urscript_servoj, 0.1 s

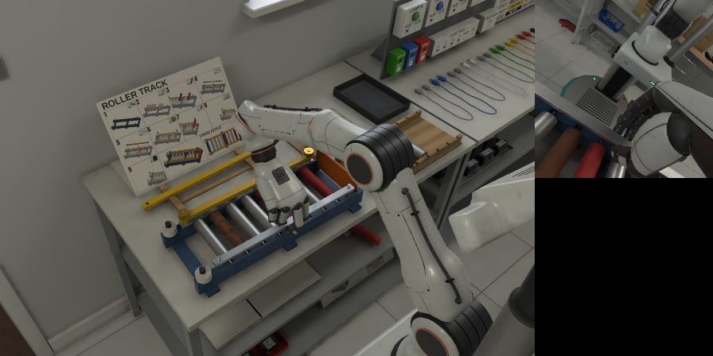R joints -3 36 81 -42 125 139, 549 8 98, 0 0 -100, -100 1 0, 14, tips 22 50 176, 34 85 178, 9 85 177, -14 61 79, -31 60 72. Torso joints 455. Base. Camera -125 565 1106, 58 -42 -70, -59 -81 0
servoj([-0.0445, 0.6230, 1.4158, -0.7276, 2.1731, 2.4304])
rq_move(229)
set_thumb([0.022, 0.050, 0.176])
set_index([0.034, 0.085, 0.178])
set_middle([0.009, 0.085, 0.177])
set_ring([-0.014, 0.061, 0.079])
set_little([-0.031, 0.060, 0.072])
set_torso([0.455])
set_base([0.000, 0.000, 0.0000])

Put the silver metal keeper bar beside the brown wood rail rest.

servoj([-0.0442, 0.6242, 1.4136, -0.7302, 2.1763, 2.4282])
rq_move(255)
set_thumb([0.027, 0.089, 0.159])
set_index([0.031, 0.065, 0.170])
set_middle([0.008, 0.067, 0.168])
set_ring([-0.014, 0.062, 0.079])
